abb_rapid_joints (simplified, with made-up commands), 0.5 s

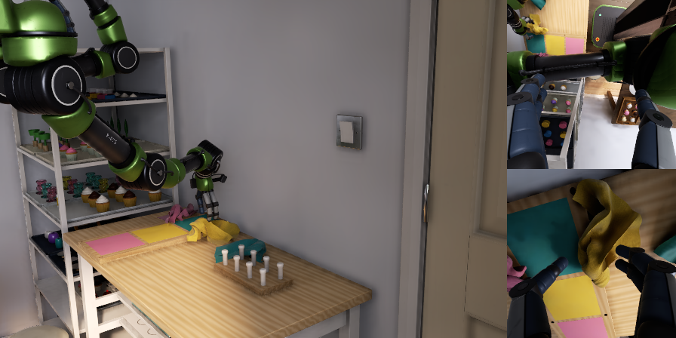R joints -28 45 49 32 -68 119, 671 144 863, 7 0 -100, -15 -99 -1, 69, tips 0 -44 145, 12 43 146, -12 43 146. L joints 9 93 120 6 107 -5, 227 256 1484, 0 0 -100, -100 0 0, 126, tips 0 75 145, 12 -74 147, -12 -74 147. Torso joints 600. Base. Camera -204 -1303 1383, 59 78 -21, 80 -60 -3
T_ROB_R: MoveAbsJ [-27.6,44.7,49.0,32.2,-67.9,119.3], v10, fine, tool0;
T_ROB_R: g_MoveTo 69.3;
T_ROB_R: Set_thumb [0.0,-43.7,145.3];
T_ROB_R: Set_index [11.5,42.7,146.5];
T_ROB_R: Set_middle [-11.5,42.7,146.5];
T_ROB_L: MoveAbsJ [9.0,93.3,120.2,6.0,106.8,-5.2], v10, fine, tool0;
T_ROB_L: g_MoveTo 126.1;
T_ROB_L: Set_thumb [0.0,75.2,145.4];
T_ROB_L: Set_index [11.5,-74.1,146.5];
T_ROB_L: Set_middle [-11.5,-74.1,146.5];
Set_torso [600.2];
Set_base [0.0,0.0,0.0];

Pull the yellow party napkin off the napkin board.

T_ROB_R: MoveAbsJ [-27.6,44.9,46.1,32.8,-65.6,117.7], v30, fine, tool0;
T_ROB_R: g_MoveTo 69.5;
T_ROB_R: Set_thumb [0.0,-43.7,145.4];
T_ROB_R: Set_index [11.5,43.0,146.5];
T_ROB_R: Set_middle [-11.5,43.0,146.5];
Set_base [0.1,0.0,0.0];
